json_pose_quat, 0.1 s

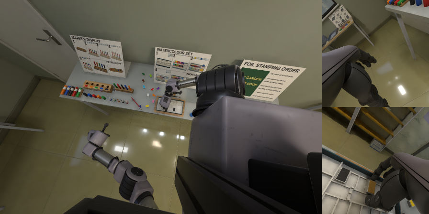R 180 -338 26, 3 5 -100, 19 98 5, 21, tips 15 21 124, 23 70 125, 5 45 63, -12 43 56, -28 40 51. L 622 -24 60, 0 0 -100, -100 0 0, 96, tips 15 12 123, 26 -105 124, 5 -106 125, -16 -106 122, -40 -102 103. Base. Camera 170 -51 888, 6 -31 -95, -98 -19 0
{"right": {"position": [0.180, -0.338, 0.026], "rotation": [0.015, 0.094, 0.995, 0.025], "gripper": 0.021, "thumb": [0.015, 0.021, 0.124], "index": [0.023, 0.070, 0.125], "middle": [0.005, 0.045, 0.063], "ring": [-0.012, 0.043, 0.056], "little": [-0.028, 0.040, 0.051]}, "left": {"position": [0.622, -0.024, 0.060], "rotation": [0.000, 0.707, -0.707, 0.000], "gripper": 0.096, "thumb": [0.015, 0.012, 0.123], "index": [0.026, -0.105, 0.124], "middle": [0.005, -0.106, 0.125], "ring": [-0.016, -0.106, 0.122], "little": [-0.040, -0.102, 0.103]}, "base": [0.000, 0.000, 0.000]}

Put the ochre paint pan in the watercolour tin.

{"right": {"position": [0.180, -0.336, 0.030], "gripper": 0.024, "index": [0.024, 0.076, 0.126], "middle": [0.005, 0.045, 0.062]}, "left": {"position": [0.622, -0.023, 0.060]}}
